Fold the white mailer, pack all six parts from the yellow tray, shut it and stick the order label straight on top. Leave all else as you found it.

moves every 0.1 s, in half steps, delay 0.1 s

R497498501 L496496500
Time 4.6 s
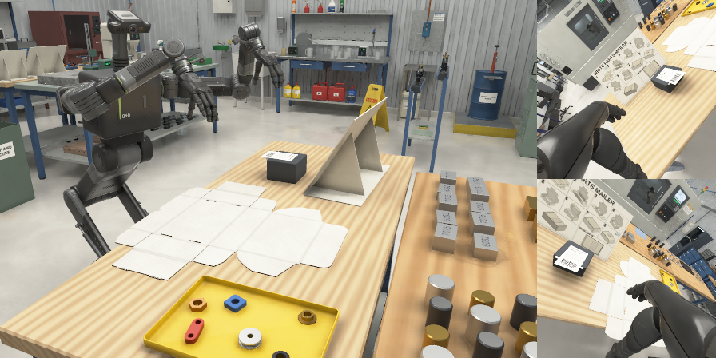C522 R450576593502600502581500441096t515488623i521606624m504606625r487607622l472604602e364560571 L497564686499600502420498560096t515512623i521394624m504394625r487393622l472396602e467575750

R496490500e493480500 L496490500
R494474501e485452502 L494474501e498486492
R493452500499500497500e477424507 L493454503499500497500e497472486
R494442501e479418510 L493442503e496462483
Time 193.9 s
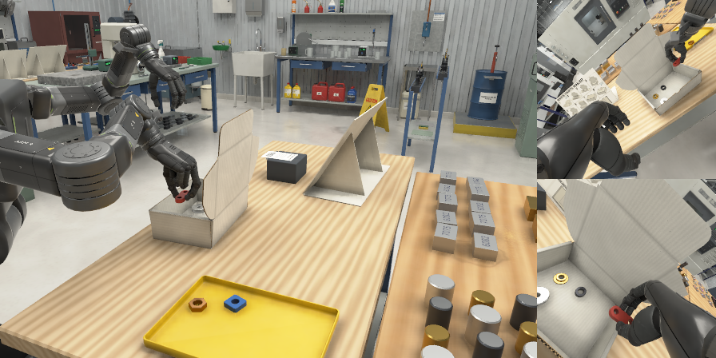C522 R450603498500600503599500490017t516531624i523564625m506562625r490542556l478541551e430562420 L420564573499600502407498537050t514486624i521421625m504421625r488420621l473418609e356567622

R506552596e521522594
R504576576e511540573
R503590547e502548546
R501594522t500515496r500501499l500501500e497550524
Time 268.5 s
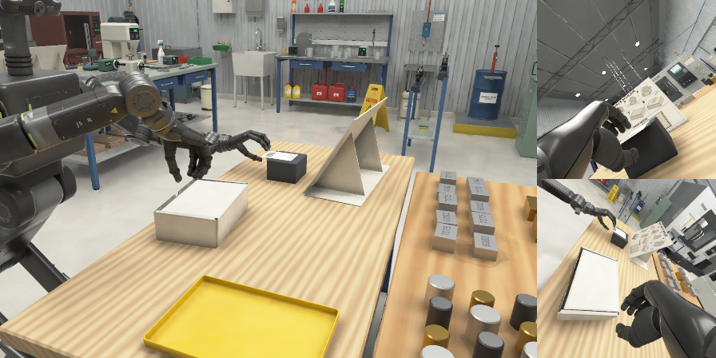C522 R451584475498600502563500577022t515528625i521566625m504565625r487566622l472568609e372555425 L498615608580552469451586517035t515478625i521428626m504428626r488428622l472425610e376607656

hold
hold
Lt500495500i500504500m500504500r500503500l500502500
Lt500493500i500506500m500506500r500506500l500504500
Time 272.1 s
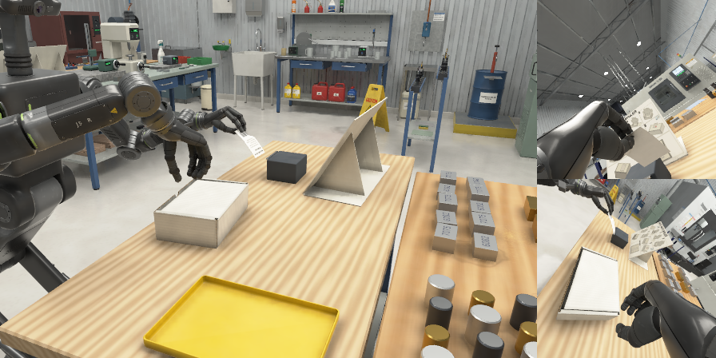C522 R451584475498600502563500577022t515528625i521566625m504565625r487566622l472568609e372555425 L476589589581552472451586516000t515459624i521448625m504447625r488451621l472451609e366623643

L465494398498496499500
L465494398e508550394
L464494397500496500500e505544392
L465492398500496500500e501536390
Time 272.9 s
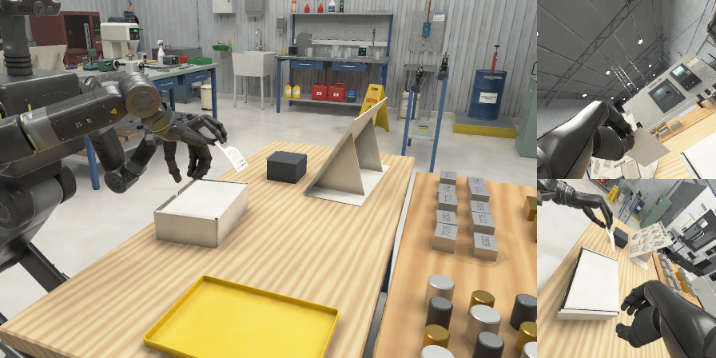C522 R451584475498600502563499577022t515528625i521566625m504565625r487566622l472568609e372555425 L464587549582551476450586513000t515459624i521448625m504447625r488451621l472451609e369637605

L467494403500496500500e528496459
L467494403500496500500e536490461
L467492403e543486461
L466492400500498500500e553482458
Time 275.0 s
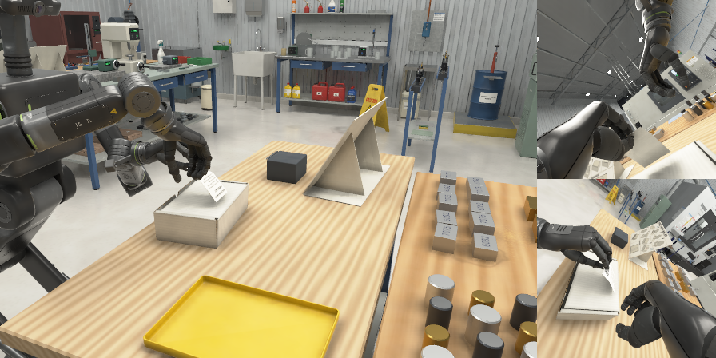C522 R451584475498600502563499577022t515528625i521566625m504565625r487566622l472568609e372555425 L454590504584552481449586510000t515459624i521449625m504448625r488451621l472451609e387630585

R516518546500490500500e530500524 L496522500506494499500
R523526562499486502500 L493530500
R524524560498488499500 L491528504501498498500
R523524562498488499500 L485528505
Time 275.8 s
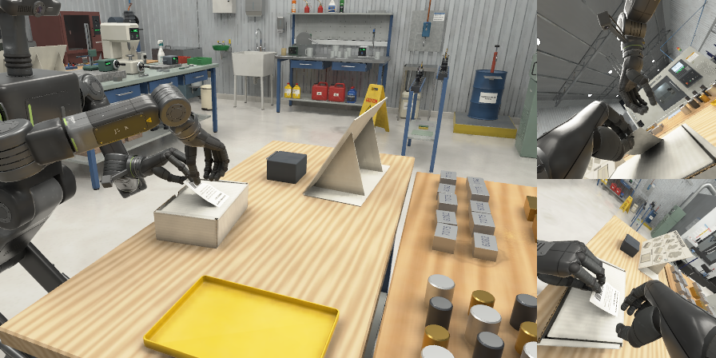C522 R459594494497600502550500587022t515528625i521566625m504565625r487566622l472568609e385559438 L450601505585551485450586511000t515459624i521449625m504448625r488451621l472451609e381633588

R517534551500490500500 L489516507
R513534544 L490518505
R510532537500498500500 L488520504e495502511
R505530529 L489520502
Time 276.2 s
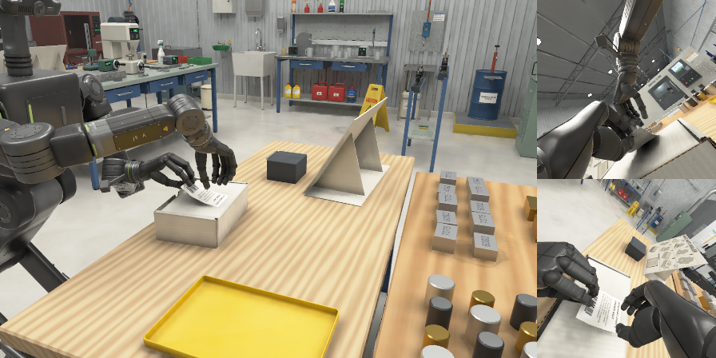C522 R461601503497600502546500589022t515528625i521566625m504565625r487566622l472568609e389562444 L448604505585551485450586511000t515459624i521449625m504448625r488451621l472451609e379634590

R505526522 L491518504
R501516513e503502507 L493512503
R500504507
hold
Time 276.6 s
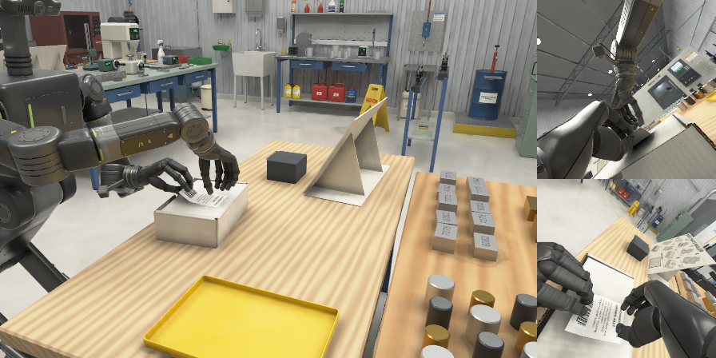C522 R462604506497600501546500589022t515528625i521566625m504565625r487566622l472568609e390563446 L447607506585551485450586511000t515459624i521448625m504448625r488451621l472451609e378634592

hold
hold
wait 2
R499496502
hold
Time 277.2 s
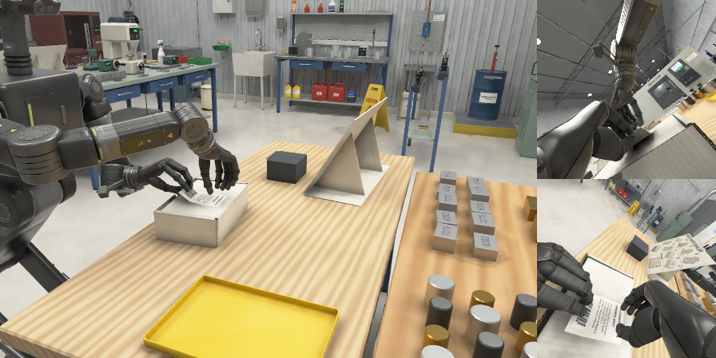C522 R462604506497600502546500589022t515528625i521566625m504565625r487566622l472568609e390563446 L447607506585551485450586511000t515459624i521448625m504448625r488451621l472451609e378634592

hold
R499512502
R499528502
R498534503
R498526503
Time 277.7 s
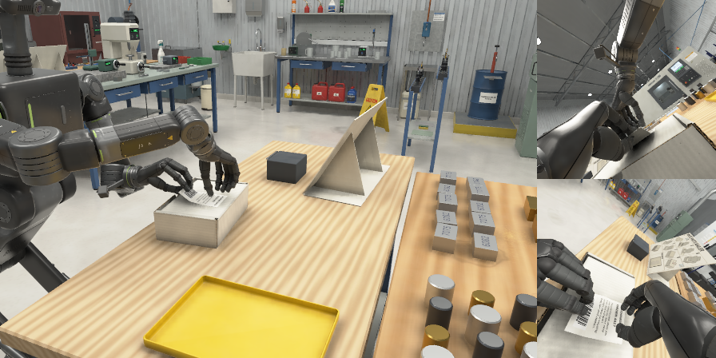C522 R463608506497600501546500589022t515528625i521566625m504565625r487566622l472568609e390565446 L447607506585551485450586511000t515459624i521448625m504448625r488451621l472451609e378634591

R496520502
R494516501
R485512505
R474512507
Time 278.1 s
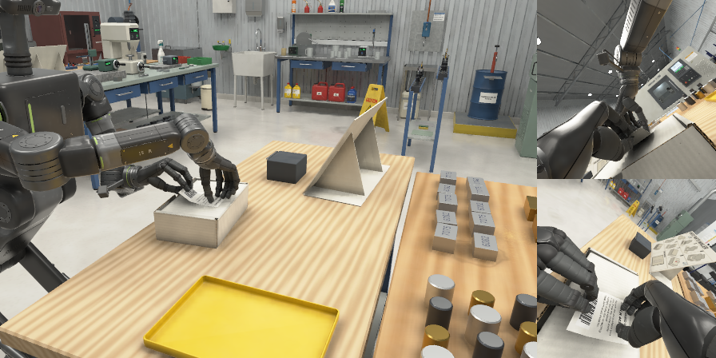C522 R462611506498600502546500589022t514529624i521566625m504565625r487566622l472568609e389567445 L447607506585551485450586511000t515459624i521448625m504448625r488451621l472451609e378634591

R465510511
R463510510t503499500
R472510506
Rt505498501
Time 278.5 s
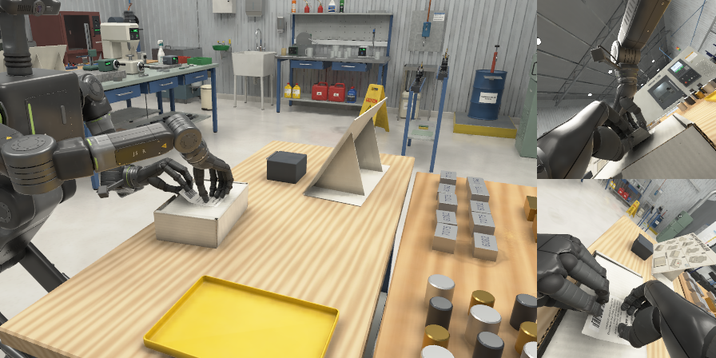C522 R457611508498600501546500589020t513530624i521565625m504565625r487566622l472568609e387567442 L447607506585551485450586511000t515459624i521449625m504448625r488450621l472451609e378634591

Rt504497501
Rt504497501
Ri500500501
Rt504497501 Lt500494499i499503499m500502499r500502499
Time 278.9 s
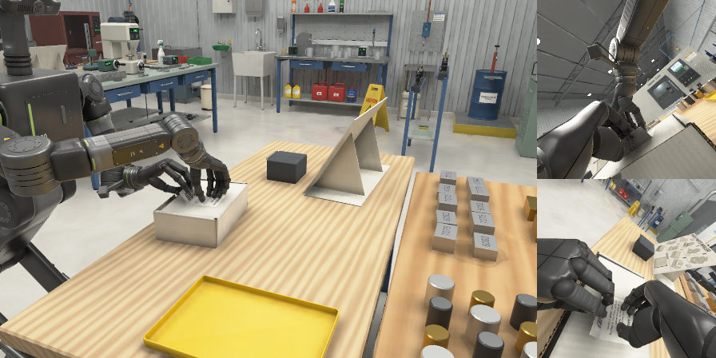C522 R456611508498600502546499589020t514530624i521565625m504565625r487566622l472568609e386567442 L447608506584551485450586511000t515460624i521449625m504448625r488448622l472451609e378634592

Rt504496501 L498494503t500499500i500499500m500499500r500501500
R494510501t502497501 L498492503t500501500r500499500l500499500
Ri500501500 L498492503t500501499i500498500m500498500r500498500l500498500
Rt500498501 L485492505t500501499i500498500m500497500r500497500l500497500
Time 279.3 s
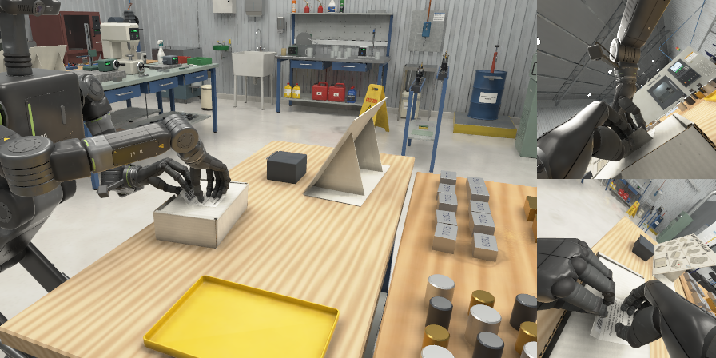C522 R456611508498600502546499589022t517528624i521564626m504565625r487566622l472568609e386568442 L447607506585551485450586511000t515463625i521448625m504448625r488447622l472451609e378634591

Ri500502500m500501500 L463492510t499501499i500497500m500497500r500497500l500496500
L443492516t499506499i500490500m500490500r501493499l500490500
Rt496499500 L432490518t499507499i500488501m500488500r500493499l499486500
R494510498t494499500 L449488532499502502500t499506498i500490500r500492500l500490500
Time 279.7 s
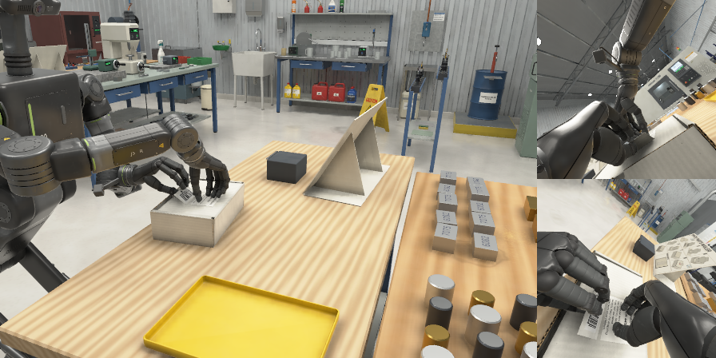C522 R456611508497600502546500589023t521527625i521566625m504565625r487566622l472568609e386567442 L440606508585551485450586511017t516472625i521441625m504440625r488442621l472443609e373636593

R485510502t493499500 L483484553500508504500t499503498i500495500m500496500r499493500l500493500e501502555
R476510504t493499500e487500483 L515478581500512507500l501495500e524490586
R472512506t494499500 L536472601501516510500t497499499e535478612
R472512503i500498500 L547470608500516512500t494506499i500493500m500493500r500492500l500491500e540462624
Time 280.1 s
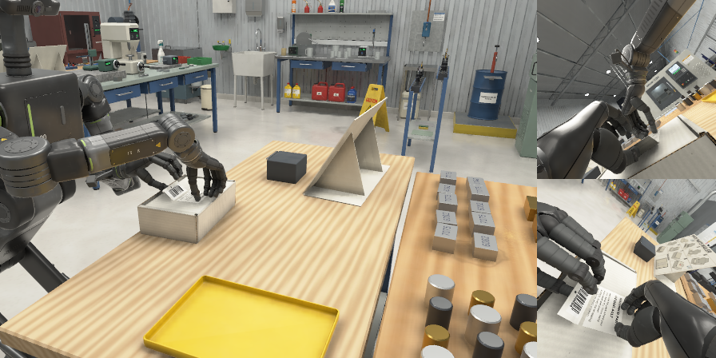C522 R453611509498600502546499589022t516529624i521568626m504566625r487566622l472568609e385567439 L438604518582554480448584513029t519478623i521434625m504434625r487434621l473432609e375635607

R471512505i500497500 L557468607502516511500t493512499i500487500m500487500r500488500l500487500e547446632
R469512504t501500500 L566470601504516509500t493512499r500488500e550432631
R469512504t502498500i500496499 L572476595505514510500t492508500l500494500e546418629
R469512504 L577480591505514510500t496501501
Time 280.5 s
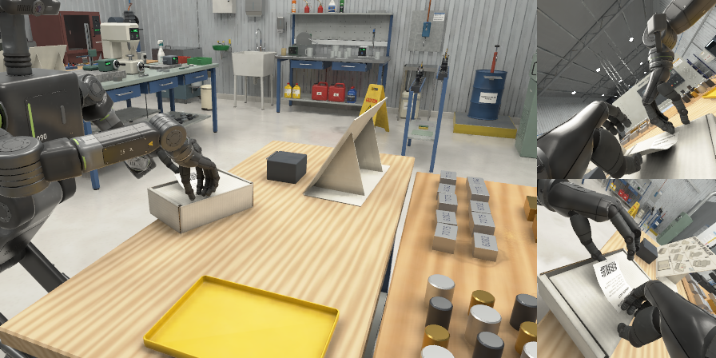C522 R448611510498600502546499589020t512530624i521566626m504566625r487566622l472568609e383567436 L449598538575560472444580520054t514491623i521422625m504422625r487421621l473420610e384623632

R468512506t504496501 L578480587505514510500t502495501i500499500
R471512505t505496501 L576480586505514510500t503493501
L576478586504514509500t503495501
Rt505495502 L560482569503510507500
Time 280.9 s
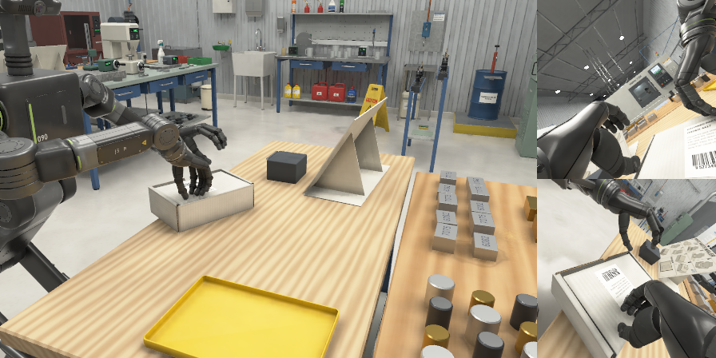C522 R443611511498600501546499589019t513530623i521564625m504565625r487566622l472568609e381567434 L463595555568566467440575528052t514487624i521421625m504421625r487420621l472419610e388602653

Ri500501501 L533488538502506504500
Rt505495502
Ri500501500
Rt506495501i500502500
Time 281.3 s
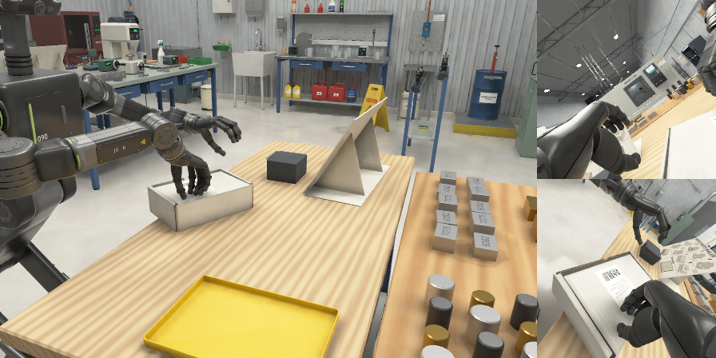C522 R443611512498600501546500589020t513530624i521564625m504566625r487566622l472568609e381567434 L469594562564568465440573532050t515486625i521421625m504421625r487420621l472419610e388596657

Rt506494501
hold
L498498496
Rt506494501 L496498495
R492512497i500502500
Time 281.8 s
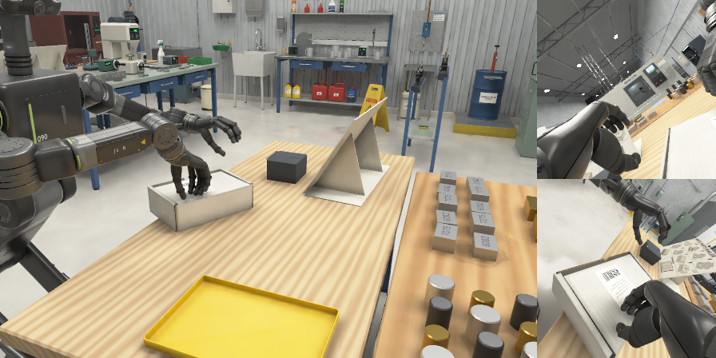C522 R443611512498600501546500589021t515529624i521564625m504566625r487566622l472568609e381567435 L469594562565568465440573532050t515486625i521421625m504421625r487420621l472419610e388597657

Rt505494502m500500501
L498498496
hold
R495512497t503494501i500499500
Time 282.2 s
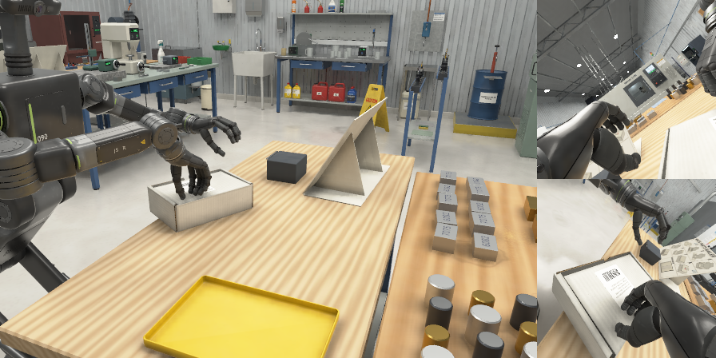C522 R443611512498600501546500589022t516529625i521566625m504565626r487566622l472568609e381566434 L469594561565568465440573532050t515486625i521421625m504421625r487420621l472419610e388597657

R507514493499496502500
R523514486500494500500
R539512480500492500500
R549512474502490501500t496496501
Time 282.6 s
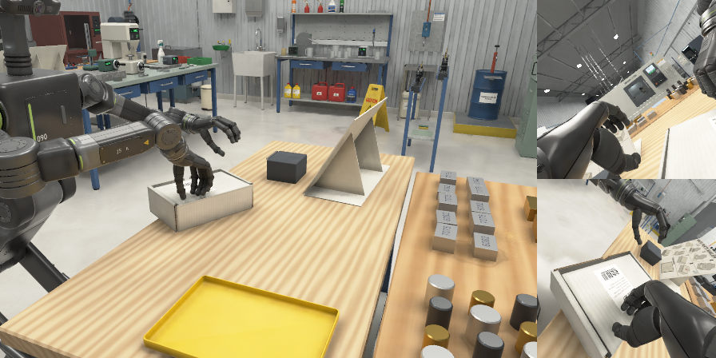C522 R447611510498600501543500590025t524526625i521565625m504565626r487566622l472568609e383567437 L469594561565568465440573531050t515486625i521421625m504421625r487420621l472419610e388597657

R553512472502488501500t494497500
R556512471500488500500t493499500m500500499
R552512474498488499500t492501500
R546512477501490498500t491501500
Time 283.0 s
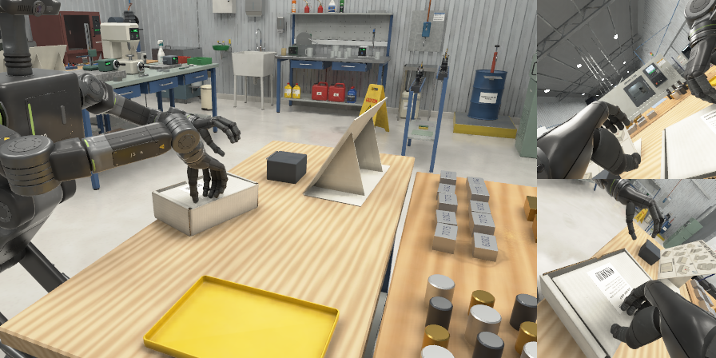C522 R457611505497600501536501593026t522524625i521565625m504565625r487566622l472568609e388568444 L469594561565568465440573532050t515486625i521421625m504421625r487420621l472419610e388597657

R530512483t493507499i500498500m500499500
Rt496512497i500495499m500498500
Rt497514496i500494498m500497499
Rt497501500i500502500m500501500
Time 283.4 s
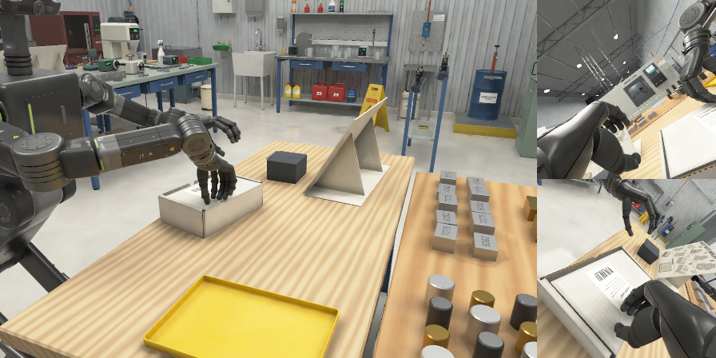C522 R460611504497600502533499594014t516534623i521562624m504563624r487566622l472568609e390568447 L469594561565568465440573532050t515486625i521421625m504421625r487420621l472419610e388597657

Ri500504501m500503501
R498498496t499493502i500506502m500504502
R494480501t499492502i500506502m500504502e502480497
R484466518t499492502i500506502e500476493
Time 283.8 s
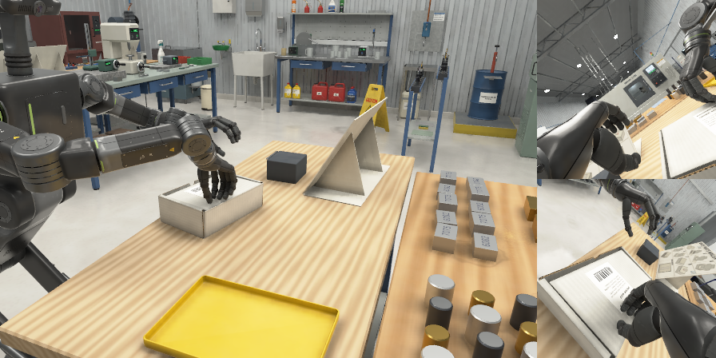C522 R460611504497600502533500594021t515530624i521566625m504566626r487566622l472568609e390567446 L469594561565568465440573532050t515486625i521421625m504421625r487420621l472419610e388597657

R469464545500506500500t500498500i500501500m500501500
R454478568500512500500i500498500m500499500
R446490582500514500500m500499499 L496496500
R446500582500512500500t500501500
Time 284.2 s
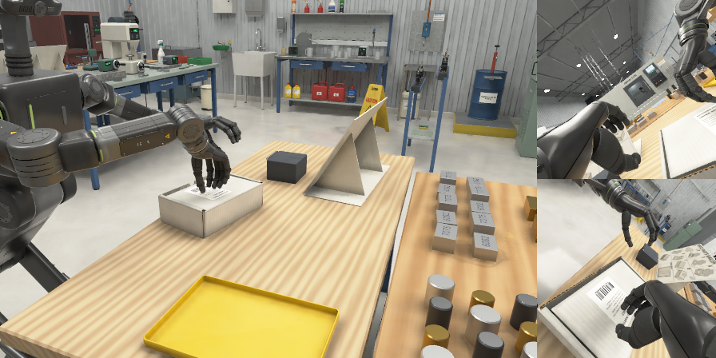C522 R453606516497600501539500592023t515528624i521566626m504566626r487566622l472568609e389564444 L469594561565568465440573532050t515486625i521421625m504421625r487420621l472419610e388597657

R452506576500512500500
R463514559500510500500
R476526534e503504507
R486532515
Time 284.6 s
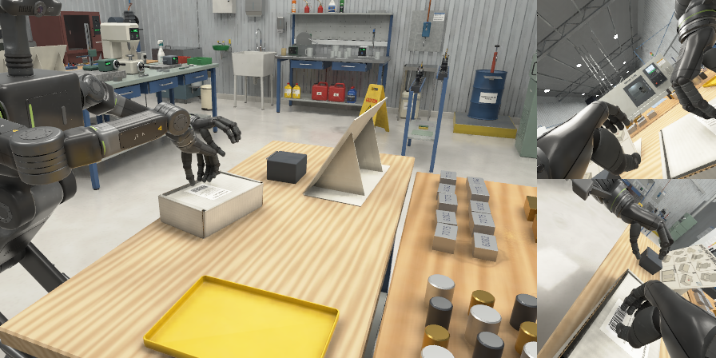C522 R446609528497600501545500589022t515528624i521565626m504566625r487566622l472568609e390564446 L469594561565568465440573532050t515486625i521421625m504421625r487420621l472419610e388597657

R493528503
R497516501
hold
Ri500501499
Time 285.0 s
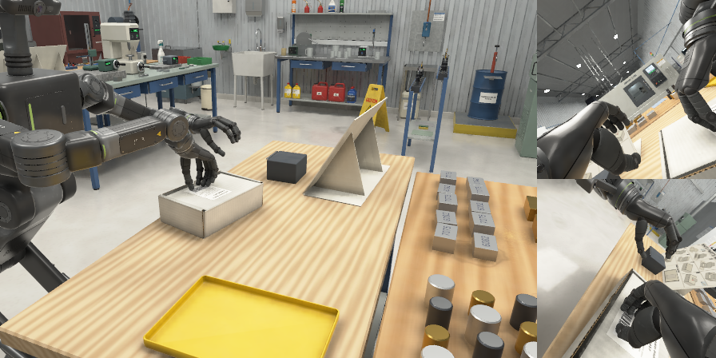C522 R446612529498600502545500589022t515528624i521565626m504566625r487566622l472568609e390565446 L469594561565568465440573532050t515486625i521421625m504421625r487420621l472419610e388597657

hold
hold
R507508493
R517506487t501505499i500498500m500499500
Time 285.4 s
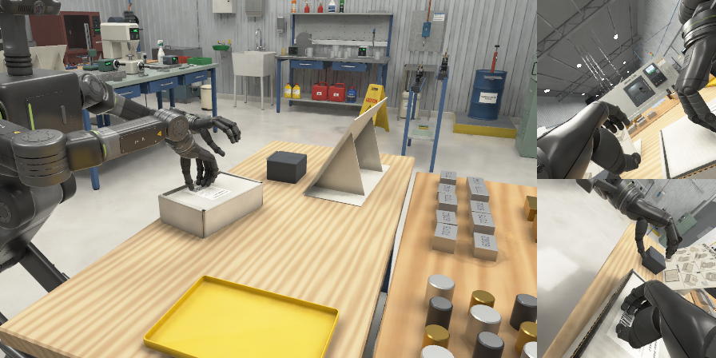C522 R446612529497600501545500589023t516528624i521566625m504565625r487566622l472568609e390565446 L469594561565568465440573532050t515486625i521421625m504421625r487420621l472419610e388597657

R528504478t500510498i500496500m500498500
R535504470t499512497i500494499
R539502468m500499500
R539502468t499492502i500504501m500503501
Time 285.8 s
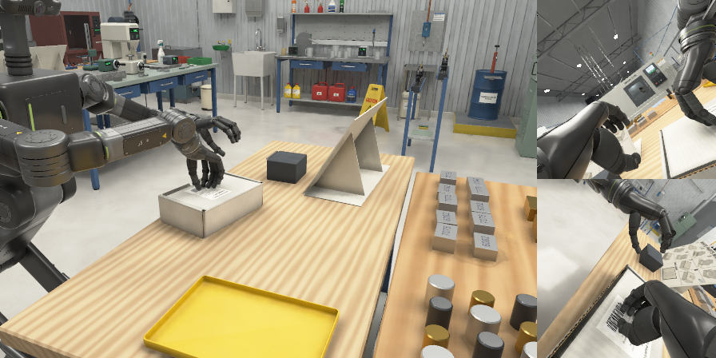C522 R452612525497600502545500589007t516539622i521560624m504562624r487566622l472568609e391566448 L469594561565568466440573532050t515486625i521421625m504421625r487420621l472419610e388597657

R539500468i500507502m500504502
R538500467i500507502m500505502
R538502467t499494501i500505501
R536502469
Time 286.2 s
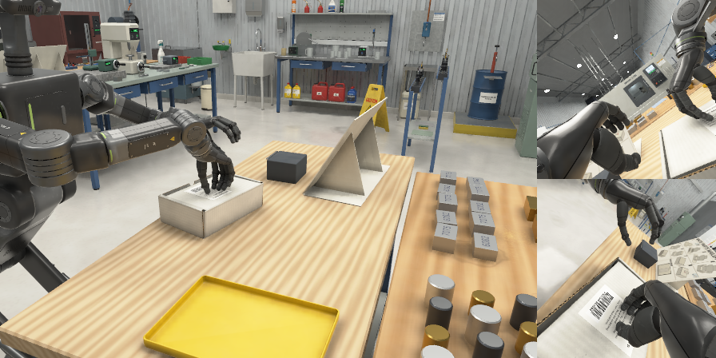C522 R460611520497600502545500589022t516529624i521566626m504566625r487566622l472568609e392567451 L469594561565568465440573532050t515486625i521421625m504421625r487420621l472419610e388597657

R524504477t499497500
R510504488
Ri499500500m499501501
Rt499499501i499499500
hold
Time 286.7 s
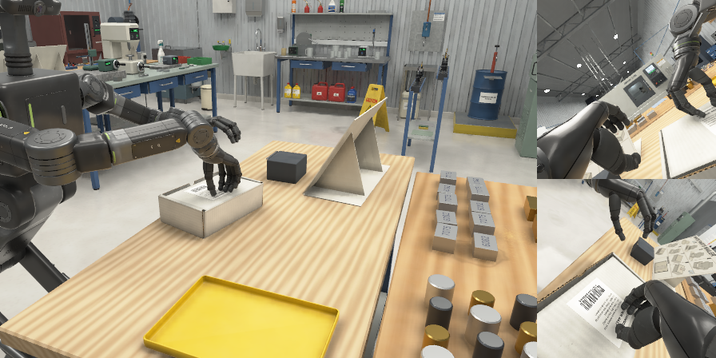C522 R463611518497600502545500589024t515527624i521567626m504566625r487566622l472568609e393567452 L469594561565568465440573532050t515486625i521421625m504421625r487420621l472419610e388597657

R500494493t499500501
R500478493i500499500e501482498
R500460493t499500500i501499500e500470496
R498450496t500501499m501499499e501470498
R482444484501508498500t500497499i500504499m501503499r500504500l500505500
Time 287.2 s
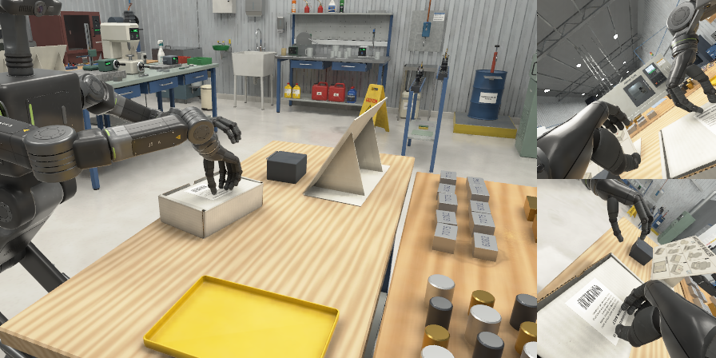C522 R463607517497600501545500589024t514527625i521566626m503567626r487566622l472568609e393562452 L469594561564568465440573532050t515486625i521421625m504421625r487420621l472419610e388597657

R454438464504522498500t500491500i500509500m500509500r500510500l500510500
R433436446506534494500t500485500i500514500m500514500r500514500l501514500
R421436438508538495500i500512500m500512500r500511500l501509500
R420442440507538497500t501499500i500500499m500500499r501500500l501500500
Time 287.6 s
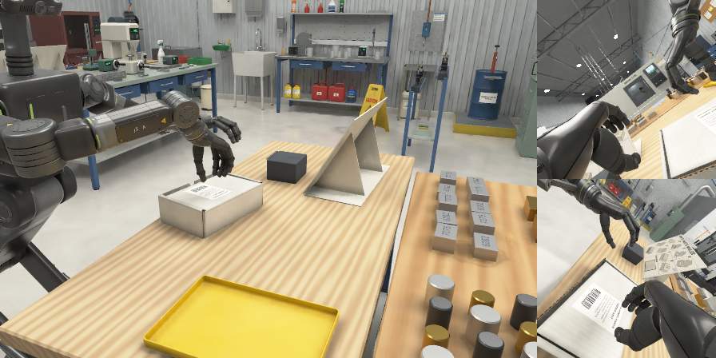C522 R455595510500600504558497581046t514517625i521577626m504578626r487578622l472580609e383557436 L469594561565568465440573532050t515486625i521421625m504421625r487420621l472419610e388597657

R420454447504538498500t501498500i500501500m500501500r500502500l500502500
R420464451501538498500t500493500i500507500m500507500r500507500l500508500e426466437
R421470452501536498500t500486500i500514500m500514500r500514500l500510499
R421468452503536499500t500486500i500513500m500513500r500513500l500509498
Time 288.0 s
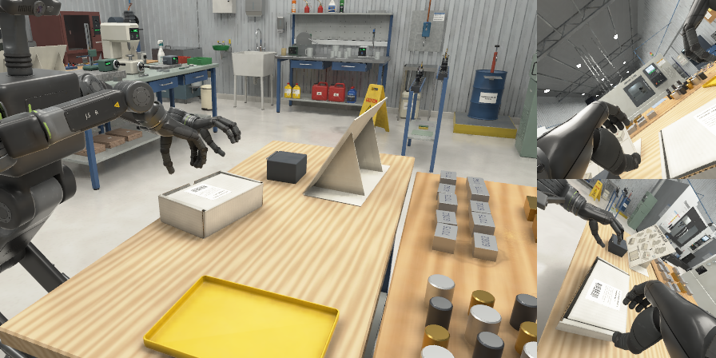C522 R441587501504600506577493563058t515511625i521583625m504584625r487584622l473587610e368551422 L469594561565568465440573532050t515486625i521421625m504421625r487420621l472419610e388597657

R421468452503538499500i500508500m500508500l500506498
R437472460501530498500
R466486479500516500500l500503499
hold
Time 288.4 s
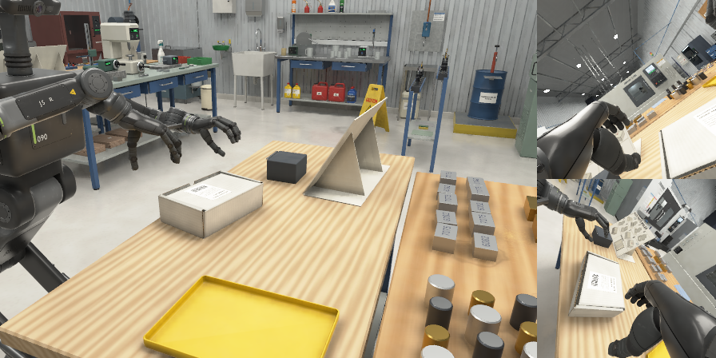C522 R429581493507600506589491545080t515499625i521594625m504594625r487594622l473594607e357549416 L469594561565568465440573532050t515486625i521421625m504421625r487420621l472419610e388597657

hold
hold
hold
hold
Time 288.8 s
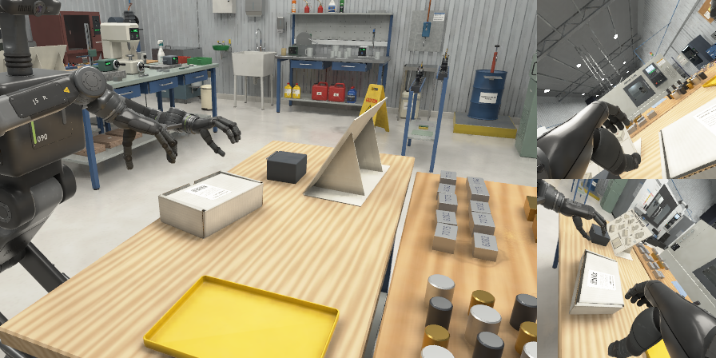C522 R429581493507600506589492544080t515499625i521594625m504594625r487594622l472596607e357549416 L469594561565568465440573532050t515486625i521421625m504421625r487420621l472419610e388597657

hold
R498500499
hold
hold
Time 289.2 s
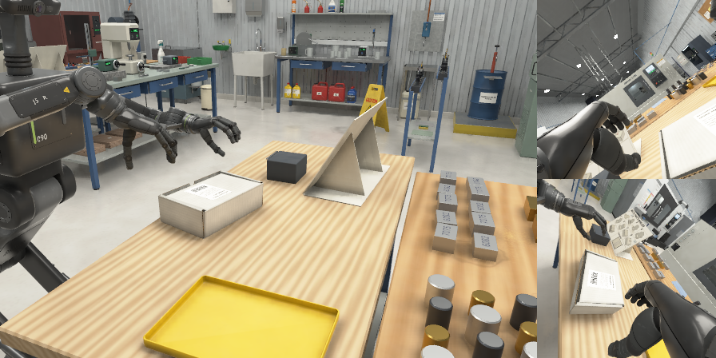C522 R429582493506600506589492544080t515499625i521594625m504594625r487594622l472596607e357549416 L469594561565568465440573532050t515486625i521421625m504421625r487420621l472419610e388597657

R498498499
hold
hold
hold
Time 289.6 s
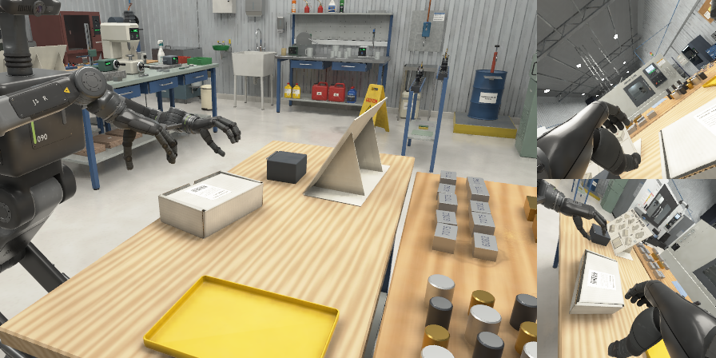C522 R429582493506600506589492544080t515499625i521594625m504594625r487594622l472596607e357549416 L469594561565568465440573532050t515486625i521421625m504421625r487420621l472419610e388597657

done
